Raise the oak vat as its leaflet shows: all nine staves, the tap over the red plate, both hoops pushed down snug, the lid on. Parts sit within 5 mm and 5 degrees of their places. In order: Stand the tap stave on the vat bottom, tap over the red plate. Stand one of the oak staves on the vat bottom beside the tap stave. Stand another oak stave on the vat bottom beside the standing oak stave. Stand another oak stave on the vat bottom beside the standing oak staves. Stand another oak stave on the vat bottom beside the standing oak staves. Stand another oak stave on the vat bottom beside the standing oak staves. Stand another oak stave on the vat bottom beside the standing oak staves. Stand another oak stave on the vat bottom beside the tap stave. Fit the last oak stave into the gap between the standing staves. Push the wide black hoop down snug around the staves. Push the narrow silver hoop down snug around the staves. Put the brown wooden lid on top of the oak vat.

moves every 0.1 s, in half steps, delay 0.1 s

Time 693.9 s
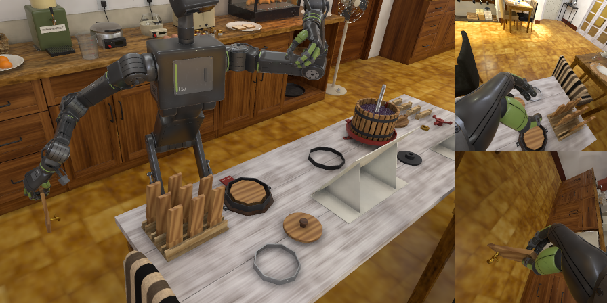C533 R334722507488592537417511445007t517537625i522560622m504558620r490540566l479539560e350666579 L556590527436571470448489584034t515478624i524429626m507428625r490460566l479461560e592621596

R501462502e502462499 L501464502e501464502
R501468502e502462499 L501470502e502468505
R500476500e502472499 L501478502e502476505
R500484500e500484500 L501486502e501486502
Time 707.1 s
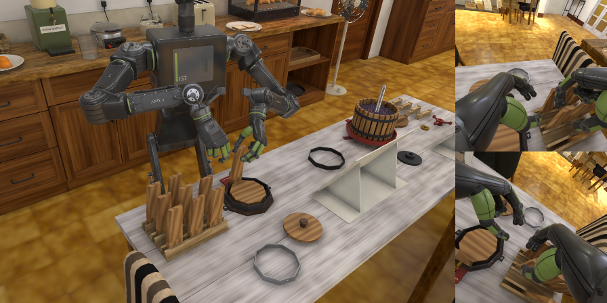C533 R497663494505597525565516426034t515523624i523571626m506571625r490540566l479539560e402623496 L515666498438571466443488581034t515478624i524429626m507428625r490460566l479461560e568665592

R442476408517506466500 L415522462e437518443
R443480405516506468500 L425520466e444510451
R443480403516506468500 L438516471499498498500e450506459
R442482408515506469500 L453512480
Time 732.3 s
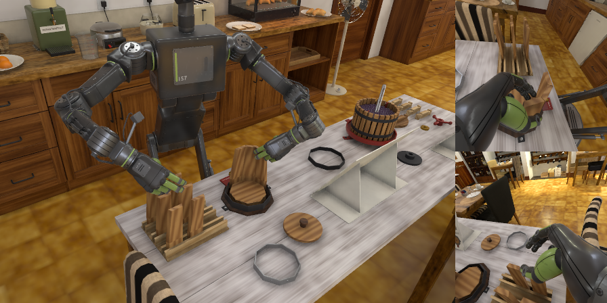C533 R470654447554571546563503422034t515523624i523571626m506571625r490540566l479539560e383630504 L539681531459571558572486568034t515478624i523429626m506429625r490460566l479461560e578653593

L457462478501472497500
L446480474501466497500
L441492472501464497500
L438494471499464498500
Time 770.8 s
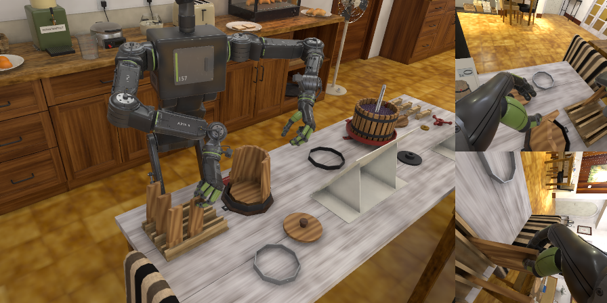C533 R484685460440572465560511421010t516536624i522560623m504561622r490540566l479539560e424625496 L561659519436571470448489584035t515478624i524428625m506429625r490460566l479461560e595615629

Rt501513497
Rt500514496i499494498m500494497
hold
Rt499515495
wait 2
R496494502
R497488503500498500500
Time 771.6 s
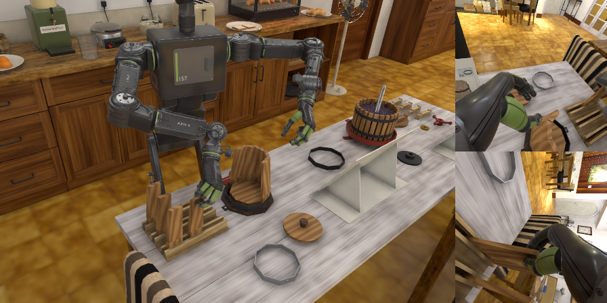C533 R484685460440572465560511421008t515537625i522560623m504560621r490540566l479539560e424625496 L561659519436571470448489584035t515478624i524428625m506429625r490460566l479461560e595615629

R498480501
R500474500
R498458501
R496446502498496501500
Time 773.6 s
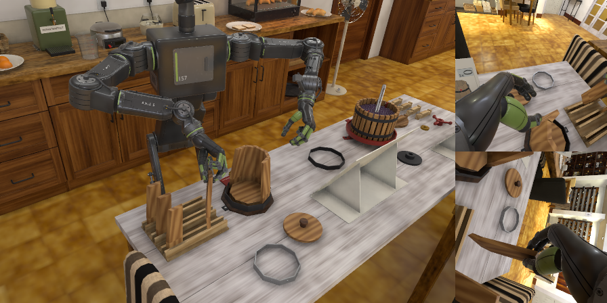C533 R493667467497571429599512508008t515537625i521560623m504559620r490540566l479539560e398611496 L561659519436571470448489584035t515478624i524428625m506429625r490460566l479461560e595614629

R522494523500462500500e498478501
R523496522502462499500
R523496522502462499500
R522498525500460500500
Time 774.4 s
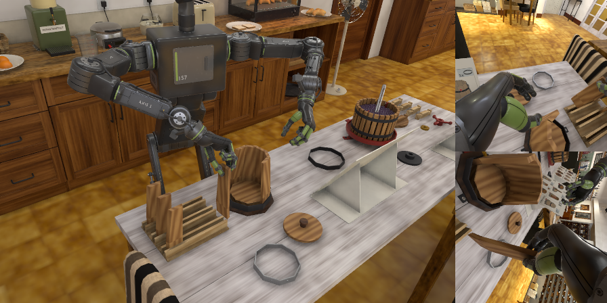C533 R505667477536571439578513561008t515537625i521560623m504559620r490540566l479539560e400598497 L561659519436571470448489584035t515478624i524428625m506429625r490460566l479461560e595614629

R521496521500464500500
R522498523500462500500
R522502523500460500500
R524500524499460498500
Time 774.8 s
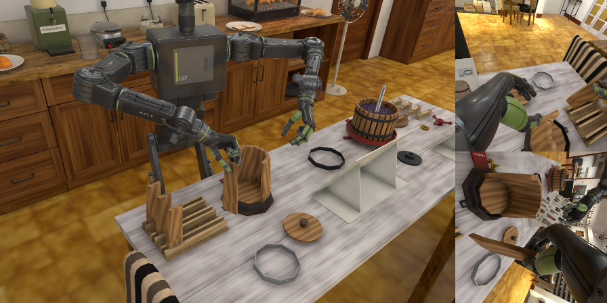C533 R510667481550571451559513579008t515537625i521560623m504559620r490540566l479539560e402606496 L561659519436571470448489584035t515478624i524428625m506429625r490460566l479461560e595614629

R524500524499460498500
R522502525498460501500
R523506522498460501500e545526497
R525506521500462500500e552522498
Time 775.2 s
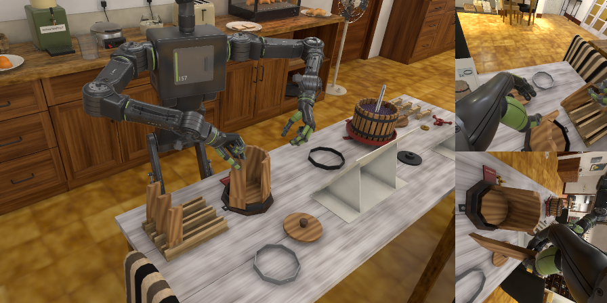C533 R516668487563571467534513593008t515537625i521560623m504559620r490540566l479539560e407616495 L561659519436571470448489584035t515478624i524428625m506429625r490460566l479461560e595614629

R524504520500462500500e553520500
R524504520500462500500e560518501
R525506521498462501500e563514504
R526506523498462501500e565512508
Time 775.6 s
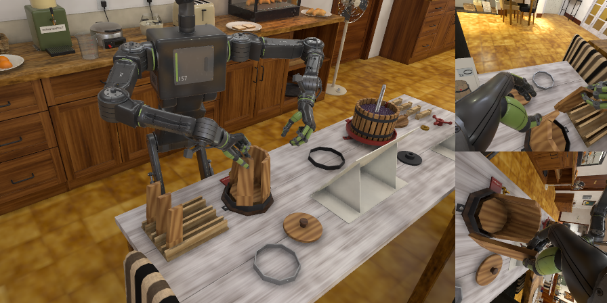C533 R522669492569571487506513599008t515537625i521560623m504559620r490540566l479539560e418620495 L561659519436571470448489584035t515478624i524428625m506429625r490460566l479461560e595614629

R523508522498462501500e570510510
R523506520500464500500e574510512
R522506523500470500500e566506514
R520510528500478500500
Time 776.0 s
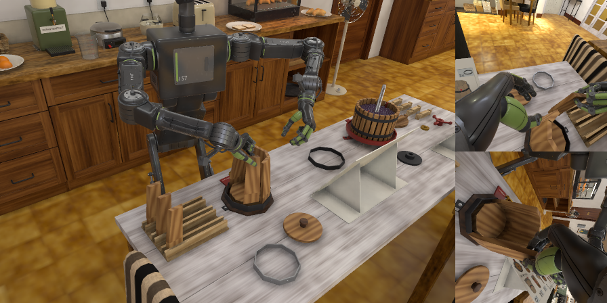C533 R528671497570571506478513597008t515537625i521560623m504559620r490540566l479539560e432622497 L561659519436571470448489584035t515478624i524428625m506429625r490460566l479461560e595614629

R516512530498488501500
R511510528
R505506520500498500500
R500502509
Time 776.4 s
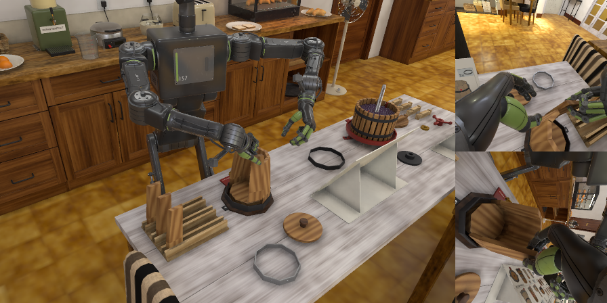C533 R532674503569572511471514595008t515537625i521560623m504559620r490540566l479539560e439624499 L561659519436571470448489584035t515478624i524428625m506429625r490460566l479461560e595614629

hold
hold
hold
R497500503497502499500
R499502507496504500500
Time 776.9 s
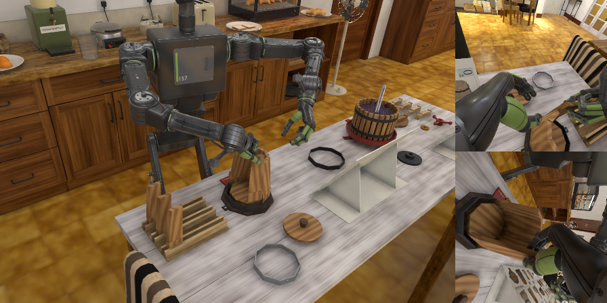C533 R532674503569572511470514595008t515537625i521560623m504559620r490540566l479539560e439624499 L561659519436571470448489585035t515478624i524428625m506429625r490460566l479461560e595614629

R499506507494504501500
R501506506493504499500
R501508506496504500500
R499508507497504499500
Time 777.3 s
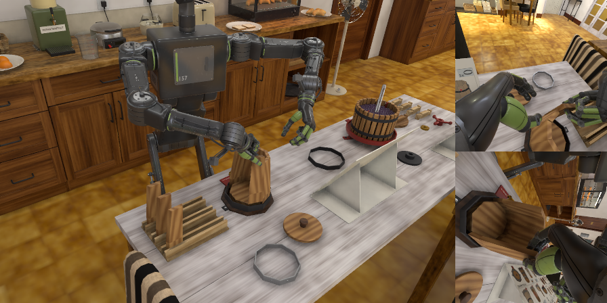C533 R533676504569572506473518595008t515537625i521560623m504559620r490540566l479539560e438624498 L561659519436571470448489585035t515478624i524428625m506429625r490460566l479461560e595614629

R497510503497502499500
R496510502
R496508502
R497508503
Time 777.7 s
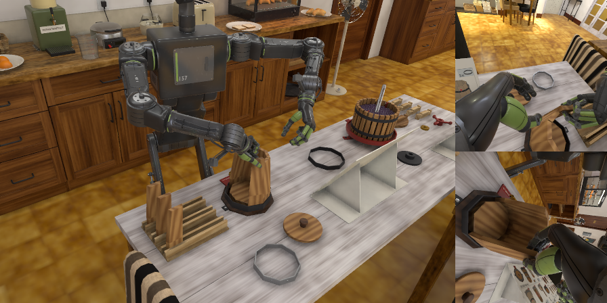C533 R533679505569572504474519595008t515537625i521560623m504559620r490540566l479539560e438626499 L561659519436571470448489584035t515478624i524428625m506429625r490460566l479461560e595614629

R496508502
R496508502
R498508501
R499508503
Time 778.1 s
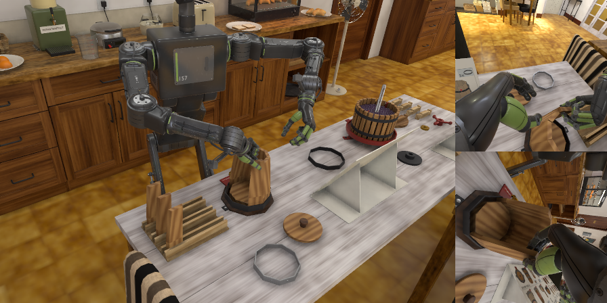C533 R533681505569572504474519595008t515537625i521560623m504559620r490540566l479539560e438627499 L561659519436571470448489584035t515478624i524428625m506429625r490460566l479461560e595614629

R497508503e507500501
R497508503
R496508502
R496508502
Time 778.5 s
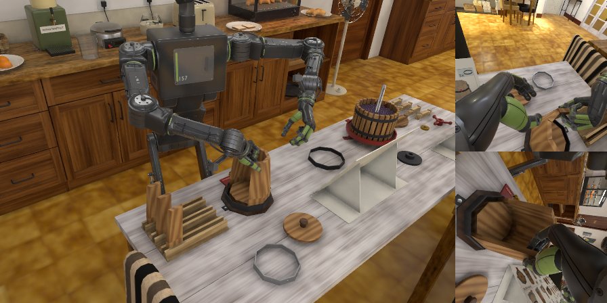C533 R533683505569572504474519595008t515537625i521560623m504559620r490540566l479539560e438627499 L561659519436571470448489584035t515478624i524428625m506429625r490460566l479461560e595614629

R497508503498500501500
hold
R496498502500500500500
hold
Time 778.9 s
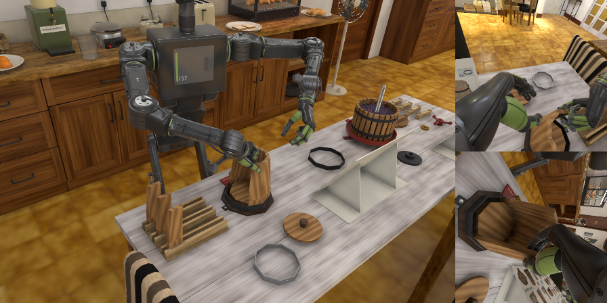C533 R533685505569572504474520595008t515537625i521560623m504559620r490540566l479539560e438628499 L561659519436571470448489585035t515478624i524428625m506429625r490460566l479461560e595614629

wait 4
R498496501t500514495
Rt500507498i500497499m500498499
R499496503t500499500i500501500m500501500
Rt500498500i500502500m500502500
Rt500496499i500504500m500504500
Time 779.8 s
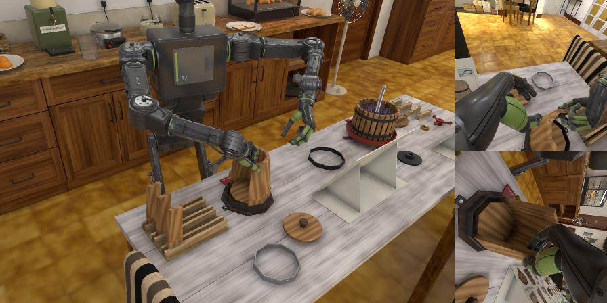C533 R533685505569572504474519595010t515536625i522560623m504560620r490540566l479539560e438628499 L561659519436571470448489584035t515478624i524428625m506429625r490460566l479461560e595614629

Rt500485499i500512501m500511502
Rt500487499i501512502m501511503
Rt500492500i502506502m502506504
Ri502499501m502500502
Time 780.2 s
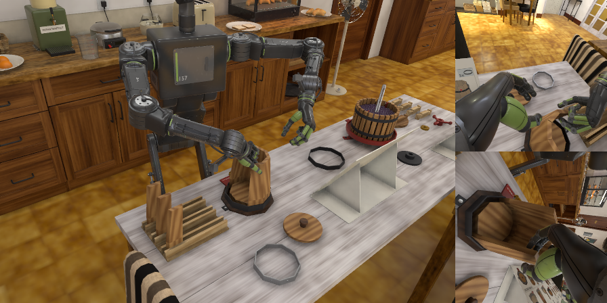C533 R533685505569572504474519595032t515524624i522571624m504570622r490540566l479539560e438628499 L561659519436571470448489584035t515478624i524428625m506429625r490460566l479461560e595614629

R496494500m501499501
R496478500i500499500
R496462500499502498500
R488454499499510498500
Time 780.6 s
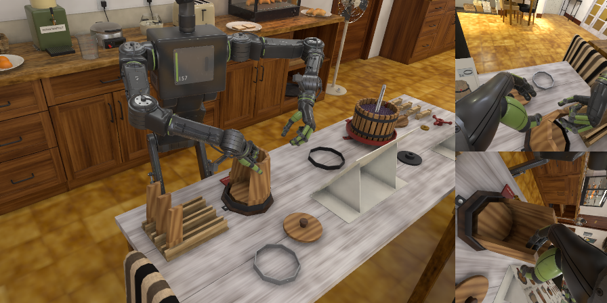C533 R533683505569572504474519595034t515522625i524571625m506571625r490540566l479539560e438627499 L561659519436571470448489584035t515478624i524428625m506429625r490460566l479461560e595614629

R478454495500520500500
R466468493500528500500
R461486491499534498500e434478486
R459496492499538498500
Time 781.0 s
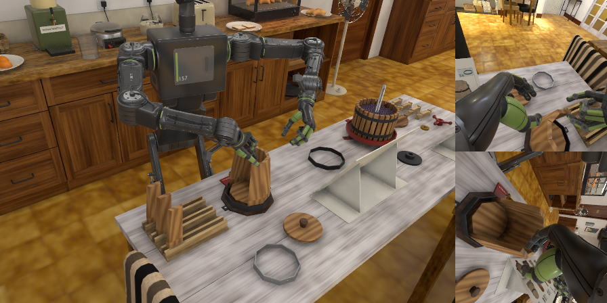C533 R529675504569572494487520597034t515522625i523571625m506571625r490540566l479539560e429623496 L561659519436571470448489585035t515478624i524428625m506429625r490460566l479461560e595614629

R459496492499538498500
R459494492499538498500
R461494491500538500500
R463494491500536500500
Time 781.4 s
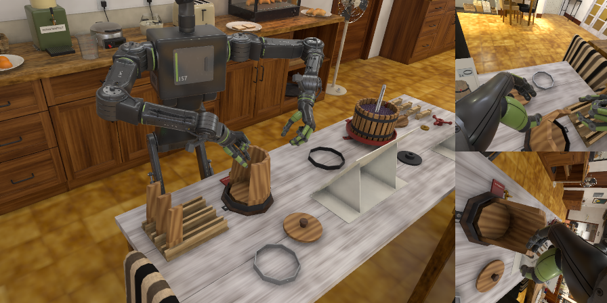C533 R521674501566571474515521597034t515522625i523571625m506571625r490540566l479539560e415618494 L561659519436571470448489585035t515478624i524428625m506429625r490460566l479461560e595614629

R463494491499536498500e465456501
R462494493499538498500
R462494493499538498500
R462498493500538500500e478456506
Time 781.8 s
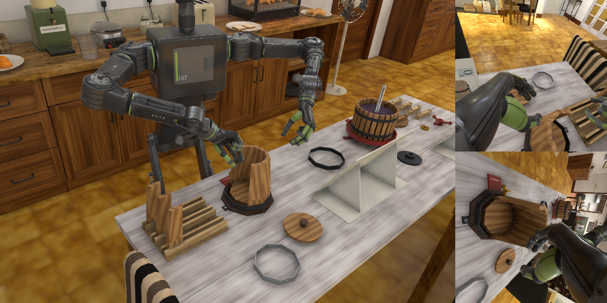C533 R513673498557570457541521588034t515522625i523571625m506571625r490540566l479539560e407608495 L561659519436571470448489584035t515478624i524428625m506429625r490460566l479461560e595614629

R463498495502538499500e469496505
R460498494501538497500e459532506
R460498490501538497500
R461498487499538498500
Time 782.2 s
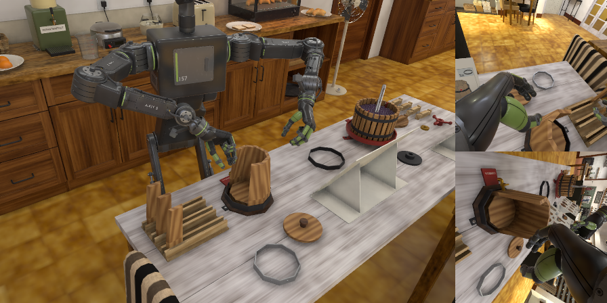C533 R505673496543570443564520574034t515522625i523571625m506571625r490540566l479539560e400606496 L561659519436571470448489584035t515478624i524428625m506429625r490460566l479461560e595614629

R463498486499540498500
R463498486498540496500
R464498488499538498500
R465496490499538498500
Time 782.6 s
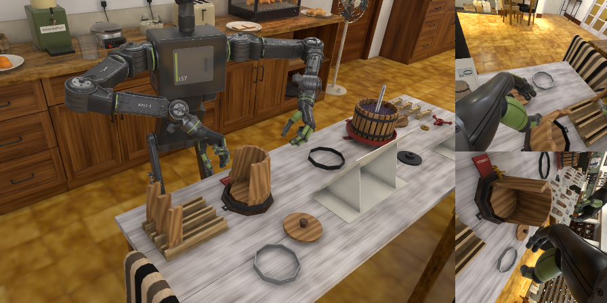C533 R496673493526569433583519552034t515522625i523571625m506571625r490540566l479539560e393615498 L561659519436571470448489584035t515478624i524428625m506429625r490460566l479461560e595614629

R465496492499538498500
R465496490499538498500
R465494490499538498500
R465494490499538498500
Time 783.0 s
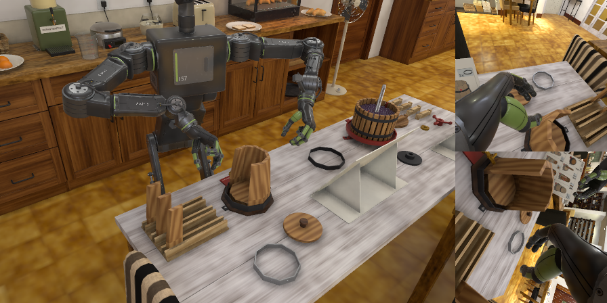C533 R488672490508569428595518527034t515522625i523571625m506571625r490540566l479539560e390620499 L561659519436571470448489584035t515478624i524428625m506429625r490460566l479461560e595614629

R465494490499538498500
R465496490499536498500
R464498488499536498500e506504499
R463500486499538498500
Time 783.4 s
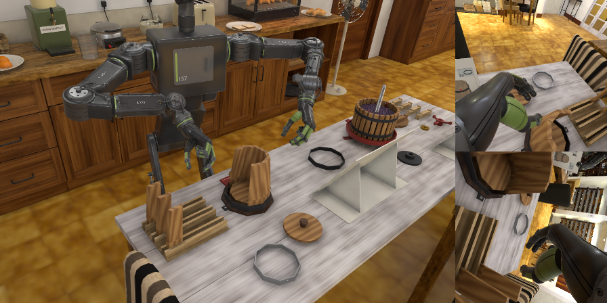C533 R480672487489569428599516500034t515522625i523571625m506571625r490540566l479539560e390623499 L561659519436571470448489584035t515478624i524428625m506429625r490460566l479461560e595614629

R462498484499538498500
R460500485499538498500
R458500484499538498500
R457500482499538498500
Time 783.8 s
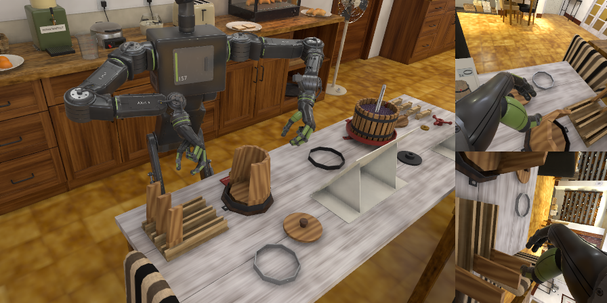C533 R472672484470569434595515473034t515522625i523571625m506571625r490540566l479539560e391624499 L561659519436571470448489584035t515478624i524428625m506429625r490460566l479461560e595614629

R455500483499538498500e497498499
R453500484501538497500e497490499
R450500483501538497500e494492501
R450504481499538498500
